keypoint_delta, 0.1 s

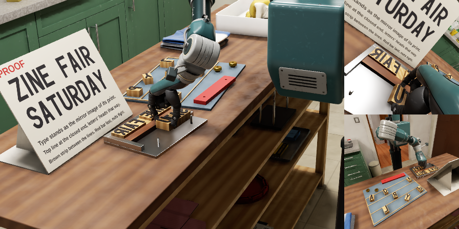R -46 627 1349, 0 100 0, -83 0 56, 23, tips 16 21 124, 15 73 125, 7 45 63, -10 43 56, -22 42 51. Base. Camera 664, -2 41 91, 100 5 0

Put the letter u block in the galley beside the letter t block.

R500500501488500509512500493t500506500i501494499m500500500r500500500l500500500 B500500500
